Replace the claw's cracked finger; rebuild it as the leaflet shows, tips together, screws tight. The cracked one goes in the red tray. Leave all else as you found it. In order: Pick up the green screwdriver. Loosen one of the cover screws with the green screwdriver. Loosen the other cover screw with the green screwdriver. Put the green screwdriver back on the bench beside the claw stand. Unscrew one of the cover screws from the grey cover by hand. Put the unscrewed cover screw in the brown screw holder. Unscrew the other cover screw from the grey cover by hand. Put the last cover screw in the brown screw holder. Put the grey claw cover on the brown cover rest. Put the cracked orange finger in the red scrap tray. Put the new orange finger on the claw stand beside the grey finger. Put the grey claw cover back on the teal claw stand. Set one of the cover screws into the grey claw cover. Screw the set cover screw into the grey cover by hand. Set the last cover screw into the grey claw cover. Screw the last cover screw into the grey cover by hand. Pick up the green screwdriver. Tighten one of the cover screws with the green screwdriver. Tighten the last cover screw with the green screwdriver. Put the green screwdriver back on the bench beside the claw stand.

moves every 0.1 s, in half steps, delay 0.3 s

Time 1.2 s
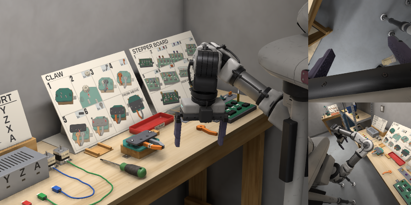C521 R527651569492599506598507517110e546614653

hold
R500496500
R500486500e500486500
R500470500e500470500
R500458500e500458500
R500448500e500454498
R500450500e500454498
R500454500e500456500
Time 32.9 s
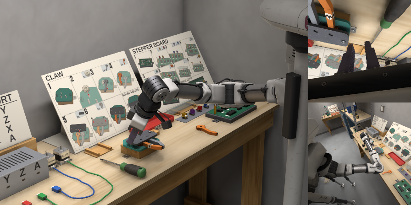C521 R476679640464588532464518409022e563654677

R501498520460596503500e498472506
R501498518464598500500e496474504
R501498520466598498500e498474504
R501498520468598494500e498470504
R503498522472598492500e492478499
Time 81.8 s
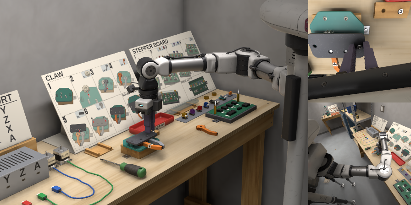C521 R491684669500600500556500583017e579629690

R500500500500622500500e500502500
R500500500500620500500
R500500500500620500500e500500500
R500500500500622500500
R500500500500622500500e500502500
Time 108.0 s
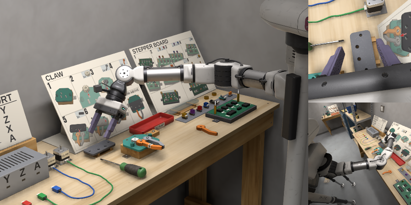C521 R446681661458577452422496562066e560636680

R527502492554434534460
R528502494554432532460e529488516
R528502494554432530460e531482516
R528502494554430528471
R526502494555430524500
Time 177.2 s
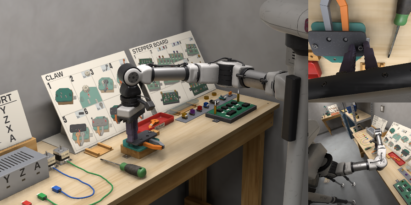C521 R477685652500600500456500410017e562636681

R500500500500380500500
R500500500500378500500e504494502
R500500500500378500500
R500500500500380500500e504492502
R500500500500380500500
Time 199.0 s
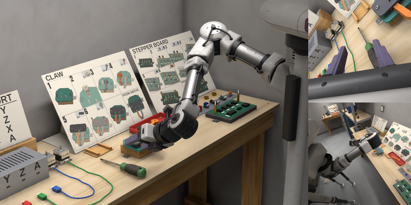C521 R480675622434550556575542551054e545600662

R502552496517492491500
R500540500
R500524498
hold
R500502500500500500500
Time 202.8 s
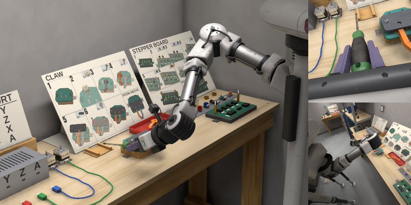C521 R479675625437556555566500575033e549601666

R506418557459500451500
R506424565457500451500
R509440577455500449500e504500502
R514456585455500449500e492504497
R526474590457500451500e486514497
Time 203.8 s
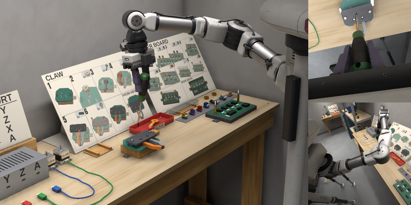C521 R488642660513598488566501575033e568602681

R502516504e500496500
hold
hold
hold
R500502502
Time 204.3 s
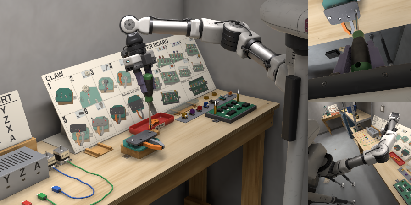C521 R492646669526594477566500575033e566602680

R496504504
R496508504
R498510502502502500500
R500510500
R502508498
R502506498
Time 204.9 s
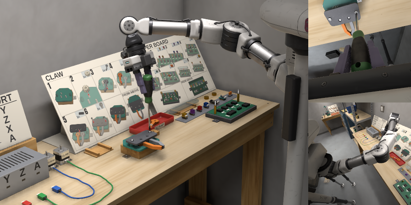C521 R491647669526594477566500575033e566603680

R500500500
hold
hold
hold
hold
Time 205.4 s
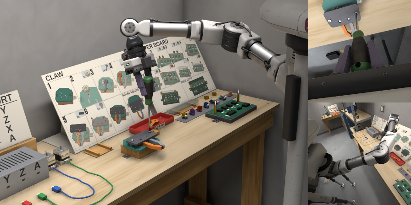C521 R492649669525594477566500575033e567603681

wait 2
R500502502500510500500
R500504502500528500500
R500506502500538500500
R500508498502540500500
R500508498502540500500
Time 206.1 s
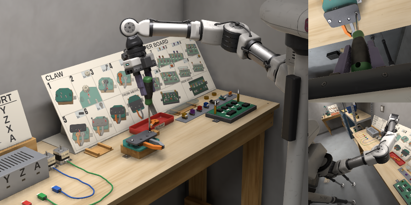C521 R491649669525594477568500573033e567603681

R500508502500540500500
R500508502500540500500
R496508502500540498500
R496508500502540498500
R500508500502540500500
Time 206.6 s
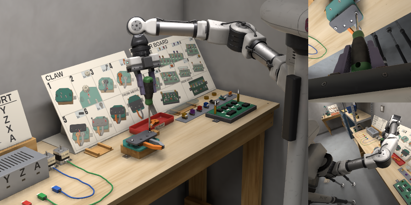C521 R491649669515594469590500544033e572604684

R502508500502540502500
R500510502500542500500
R496510502500542498500
R496508500502540498500
R500510500502540500500
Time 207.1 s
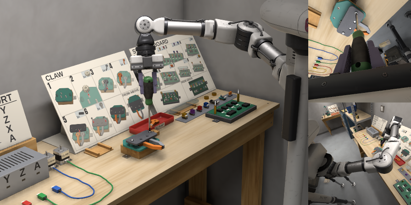C521 R491649669503594466600500509033e580604687

R500508500502540500500
R500508502500540500500
R500508502500540500500
R500508500502540500500
R498510500502540498500
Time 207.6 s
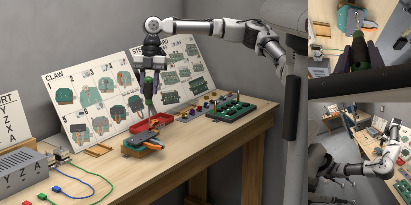C521 R491649669491594467597500475033e587603689

R498510502500540498500
R500510502500540500500
R500510500502540500500
R498508500502540498500
R498510502500540498500
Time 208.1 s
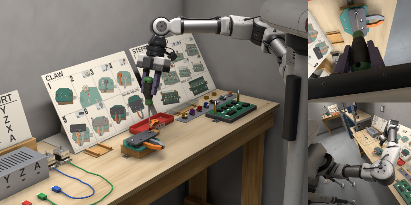C521 R491649669479594473579500438033e593601690

R498510502500540498500
R502510502500540500500
R498510502500540498500
R500510502500540498500
R500510500502540498500
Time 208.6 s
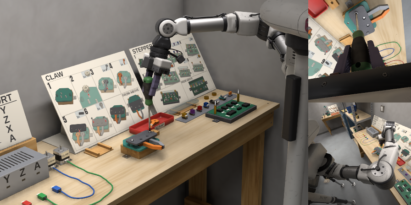C521 R491649669471594483551500414033e598596689

R500510500502542498500
R500510502500542498500
R500510500500540498500
R500510500500540498500
R500510500500540498500
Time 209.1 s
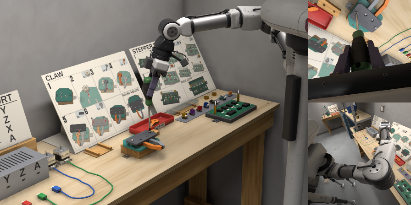C521 R491649669466594495516500401033e600589687

R500510502498540498500
R500512500500540498500
R500510500500540498500
R500510500500540498500
R502510502498540500500
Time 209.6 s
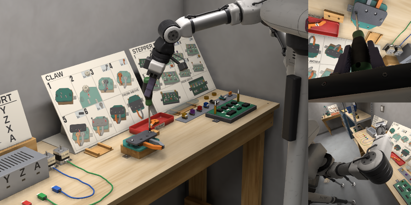C521 R491649670467594507479500402033e598581682

R502510502498540500500
R500510502498542498500
R500510502498542498500
R502510498500540500500
R502510498500540500500
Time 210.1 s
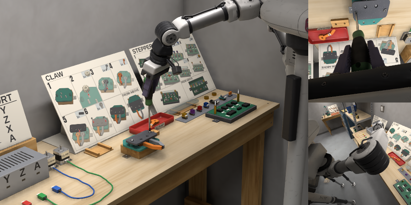C521 R491649670471594519445500416033e594576678

R498508500498542498500
R498508504496542498500
R500510500498540500500
R502510498500530502500
R502510498
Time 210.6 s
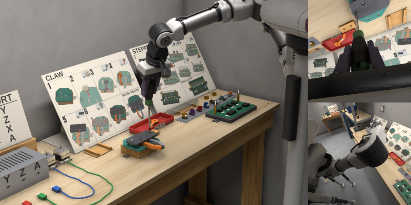C521 R491649670481594528419501442033e588576676

R500500500500496500500
hold
hold
hold
hold
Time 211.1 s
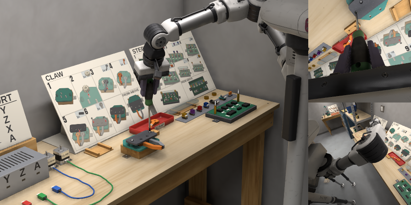C521 R491649670486594532410501457033e585576675

R496490502498496498500
R494480500498488498500e501516512
R484480499494464494500e497560538
R476490496493438489500e488606555
R472496492491418489500e480630555
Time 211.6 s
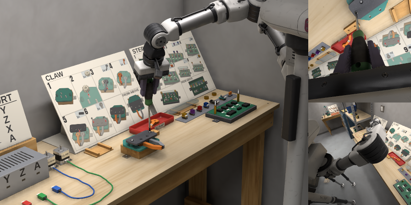C521 R491648670486594531411501455033e585576676

R471496486491406491500e480602535
R475494482492402495500e487564517
R482494477494400500500e489544509
R486496473496400502500e488536505
R486496469498398502500e482532501
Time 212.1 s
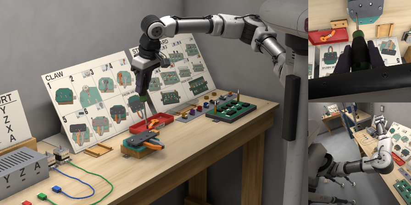C521 R485645668480597513452502413033e582600687

R488496469500398502500e480520497
R494498468502400504500e478512495
R494500466504400502500e471514490
R494502468504400500500e461520485
R494504472502400498500e449516479
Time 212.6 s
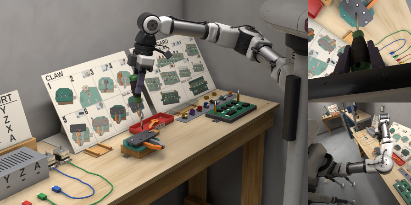C521 R481644661479597489542499409033e578609688

R496506478500398498500e446512474
R493506483496398496500e446494468
R491506487494400496500e448470462
R488504493490406495500e455464459
R490502499488416497500e455470459
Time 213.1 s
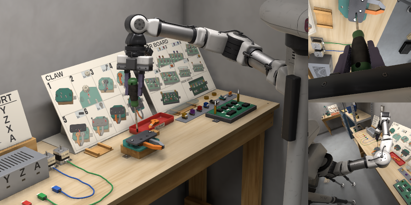C521 R479645653496597477598500480033e567613683

R492502503488436499500e464480467
R494502506490458499500e477494478
R496500504494478500500
hold
R500500500
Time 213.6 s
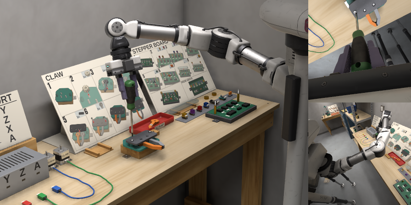C521 R477646651519595474583499556033e554606673

hold
hold
R500504500
R502508500
R502512500
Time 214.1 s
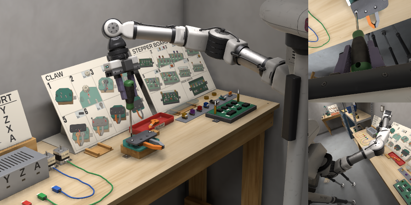C521 R476646652522594474577500564033e552607672

R502510498
R502508496
R502508496
R500508496
R502506498
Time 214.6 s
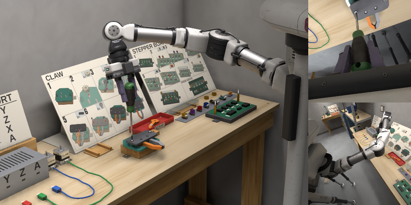C521 R477648652522594474577500564033e553608672

R500500500
hold
hold
R500500500
hold
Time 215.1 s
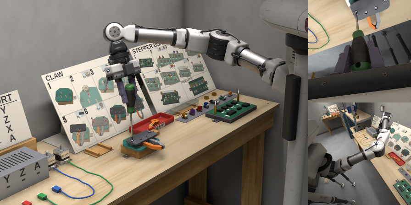C521 R477649651522594474577500564033e553608673

hold
R500502502498508500500
R500504502498524500500
R500506500500536500500
R500508500500540500500
R500508500500540500500
R498508500500540498500
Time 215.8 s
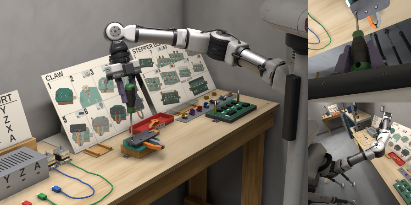C521 R477649651520594472582500558033e554609674

R498508500500540498500
R500508500500540500500
R500508500500540500500
R496508500500540498500
R498508500500540498500
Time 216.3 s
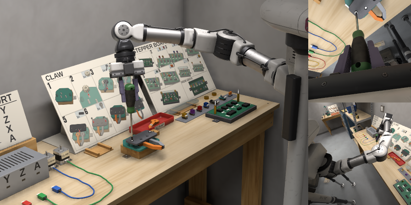C521 R476649651508594466597500524033e560610679

R500510500500540500500
R500508500500540500500
R496508500500542498500
R498508500500542498500
R500510502500540500500
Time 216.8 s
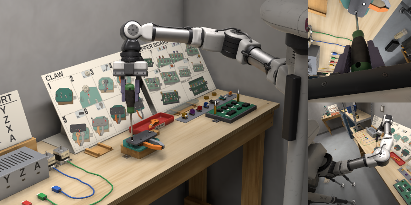C521 R476649651497594466600500491033e567610683

R500510502500540500500
R498508502500540498500
R498510502500540498500
R500510502500540500500
R500510502500540500500
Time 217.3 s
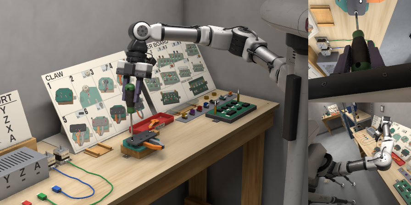C521 R476649651484594469589501455033e574609686

R498510502500540498500
R498510500502540498500
R498510500502540498500
R498510502500540498500
R498510502500542498500
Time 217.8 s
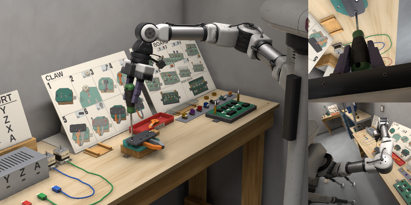C521 R476649652473594477564500423033e578606687

R500510502500542500500
R500510502500540500500
R498510502500540498500
R498510502500542498500
R502510502500538500500
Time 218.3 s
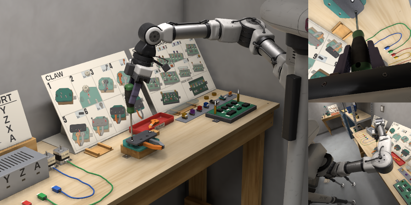C521 R476649652467594489532501405033e580601687

R500500500500496500500
hold
hold
hold
hold
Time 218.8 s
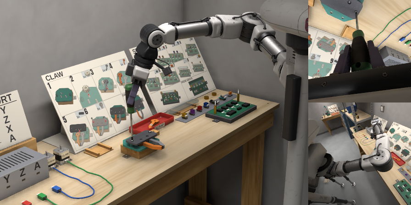C521 R476649652465594498509501400033e581597685

R500488500500498500500
R494476494504492498500
R487476479514468495500e473486484
R480484467523442492500e454486475
R481492459529422490500e446492472
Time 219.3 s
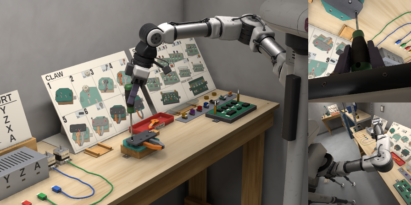C521 R476649652466594496513501401033e580598686

R481494455531410488500e442496468
R485494455531404486500e444500468
R493494461529404486500e450500469
R496496470525404484500e460502473
R500498474525402484500e466502476
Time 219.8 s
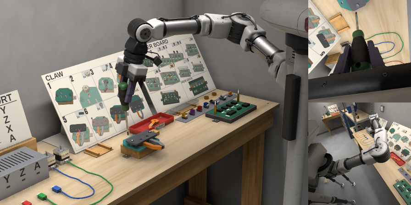C521 R471644643475597499564516425033e569595679

R508504476529404490500e477496482
R514514475536408496500e494498494
R520528475544420507500e501516508
R522548469551436519500
R520570469556454530500e503512508
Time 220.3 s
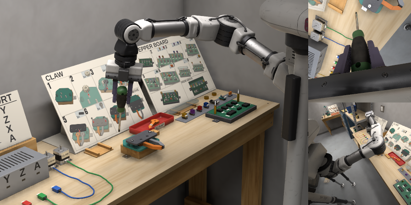C521 R470644635486599507599513509033e558595672

R520586469560466538500e484528499
R510598471559476542500e459532481
R504600476555482544500
R497596484548486537500
R495592490540490529500
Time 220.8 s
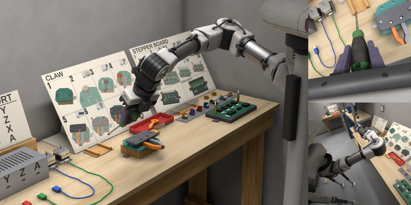C521 R476659627457581540576509564033e557600674

R494584496529494520500
R494572498517498513500
R496556502508500507500
R498546500504500502500
R500526500
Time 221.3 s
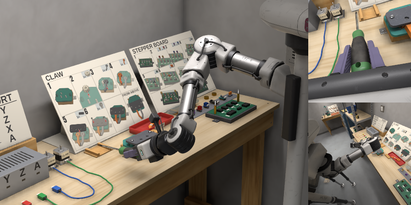C521 R476684623431543559565501576033e541612662

hold
hold
R502504502500498500500
R502510502
R502512500
